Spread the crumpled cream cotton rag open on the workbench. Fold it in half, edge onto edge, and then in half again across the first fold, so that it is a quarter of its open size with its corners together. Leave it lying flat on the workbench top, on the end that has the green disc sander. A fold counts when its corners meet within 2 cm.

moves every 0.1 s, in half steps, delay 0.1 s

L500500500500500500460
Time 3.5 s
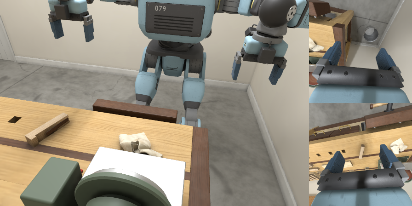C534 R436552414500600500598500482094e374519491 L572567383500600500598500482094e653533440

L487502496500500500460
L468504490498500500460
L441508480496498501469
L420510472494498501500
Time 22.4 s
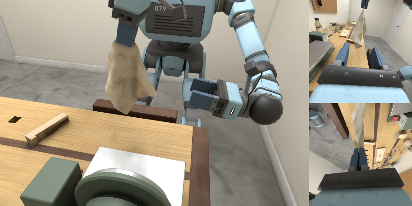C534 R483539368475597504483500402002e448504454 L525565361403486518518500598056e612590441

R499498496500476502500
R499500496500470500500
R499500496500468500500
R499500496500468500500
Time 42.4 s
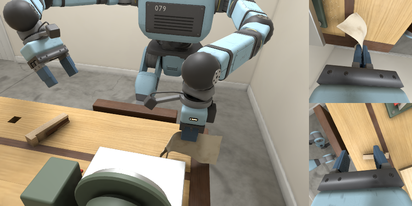C534 R438570377549584477457500410064e381533482 L524590345500600500518500598003e584544425

hold
hold
hold
hold
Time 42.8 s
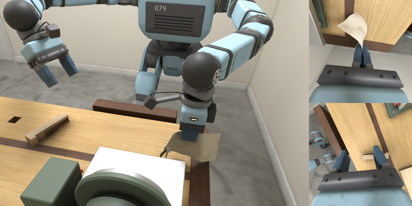C534 R438570377549584477457500410064e381533482 L524590345500600500518500598003e584544425

hold
hold
hold
hold
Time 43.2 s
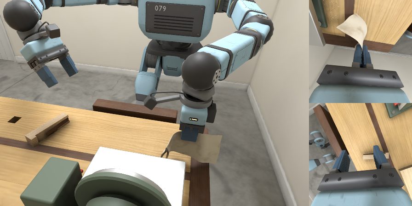C534 R438570377549584477457500410064e381533482 L524590345500600500518500598003e584544425

hold
hold
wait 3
L501512506492500501500
L503524514484500503500
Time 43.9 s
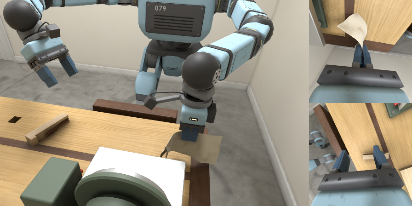C534 R438570377549584477457500410064e381533482 L524590345500600500518500598003e584544425

L507528527476500504500
L509528537472500505500e596518503
L508526541471500507500
L508526543471500507500
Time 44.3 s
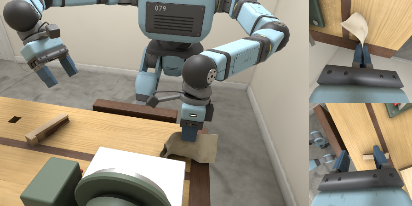C534 R438570377549584477457500410064e381533482 L526596350498598483518517597003e601548425

L508528545470500505500
L508530545472500505500
L506534544474500505500
L507534539476500504500
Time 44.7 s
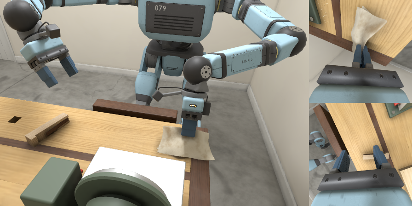C534 R438570377549584477457500410064e381533482 L527602360493592461516540590003e617553428

L506530533486500503500e530514511
L505528530e518508507
L504520522
L503512516
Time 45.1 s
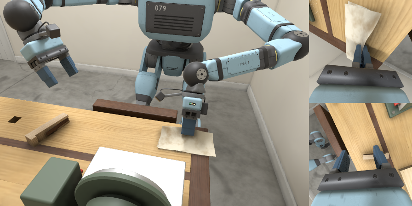C534 R438570377549584477457500410064e381532482 L529609368491587451516550585003e624556430

L502506510
hold
hold
L500496500500500500519
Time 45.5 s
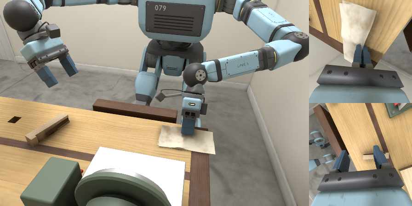C534 R438570377549584477457500410064e381532482 L529611371492587451516550585003e625557431

L500492500500500500527
L503488504
L502482512500500500521
L504468520504500499500
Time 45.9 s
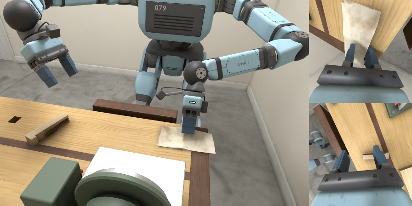C534 R438570377549584477457500410064e381532482 L529608371492587451515550585039e625557431

L504458522506504501490
L508458513501516504500e527476503
L514464501497528507500
L519470492496534509500
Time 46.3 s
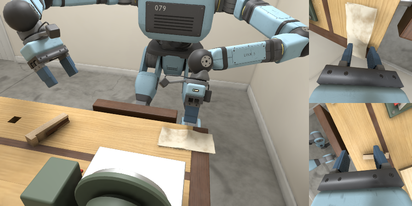C534 R438570377549584477457500410064e381533482 L531600375486587453522549584031e630553431

L524474485494536511500
L527478483492536512500
L529482480494534509500
L529488478494534509500e538494517
